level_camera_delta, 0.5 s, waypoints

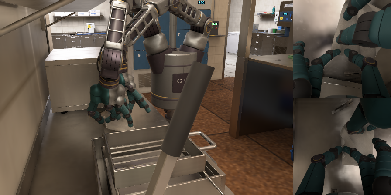R -210 455 1040, -22 88 42, 95 9 31, 0, tips 0 -13 233, 37 125 232, 0 14 236, -37 125 232. L -140 483 1163, 0 100 0, -84 0 -55, 12, tips 0 22 231, 37 -146 221, 0 -18 234, -37 -149 219. Camera 525, 0 32 95, 100 1 0

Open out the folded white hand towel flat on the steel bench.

R500500500t500521490i500500500m500468484r500500500 L499481499500502500512t500505501i500482486m500493501r500486488
